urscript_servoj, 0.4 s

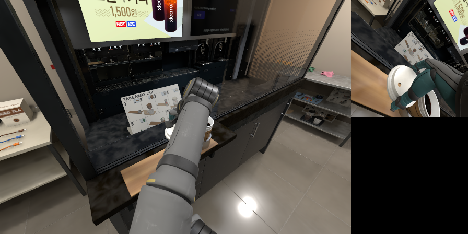R joints 73 -37 22 111 38 73 -45, 332 -108 330, 2 -6 -100, 99 -15 3, 81, tips 13 -13 102, 18 89 104, 3 90 105. Torso joints 541. Base. Camera 12 110 651, 69 -46 -56, -55 -83 0
servoj([1.2793, -0.6542, 0.3889, 1.9401, 0.6686, 1.2802, -0.7838])
rq_move(0)
set_thumb([0.013, -0.013, 0.102])
set_index([0.018, 0.089, 0.104])
set_middle([0.003, 0.090, 0.105])
set_torso([0.541])
set_base([0.000, 0.000, 0.0000])

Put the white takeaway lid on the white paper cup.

servoj([1.1806, -0.2568, 0.2251, 1.5936, 0.6834, 1.5197, -1.2233])
rq_move(16)
set_thumb([0.013, -0.008, 0.103])
set_index([0.018, 0.085, 0.105])
set_middle([0.003, 0.087, 0.106])
set_base([0.000, 0.000, 0.0002])
